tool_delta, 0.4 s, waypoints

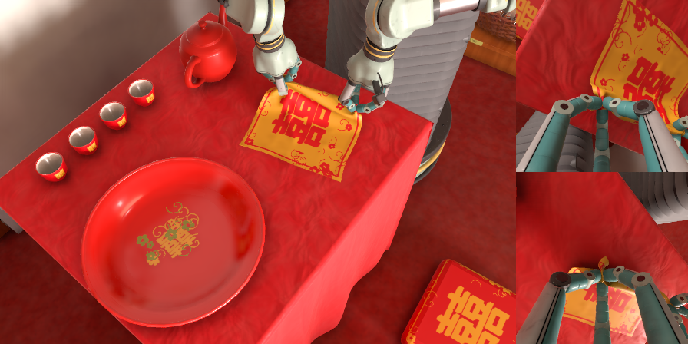R 0 765 744, 14 98 17, 89 -5 -45, 1, tips 0 -8 142, 8 5 142, -7 5 142. L 156 773 675, -18 98 -2, -84 -17 -51, 1, tips 0 9 143, 7 -3 142, -7 -4 142. Camera 831, -6 83 55, 100 7 0

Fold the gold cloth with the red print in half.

R472500488499519517517t500519487i474485478m525485478 L517528497493496482520t500480487i474514478m527515477
